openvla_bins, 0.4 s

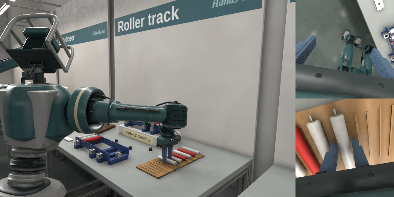R 98 306 1079, 0 99 13, -73 9 -68, 29. L -681 -40 1282, 0 99 13, 100 0 0, 110. Base. Camera 468, 1 -99 -13

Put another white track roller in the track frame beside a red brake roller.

128 128 128 128 128 128 0 128 128 128 128 128 128 255 128 128 128
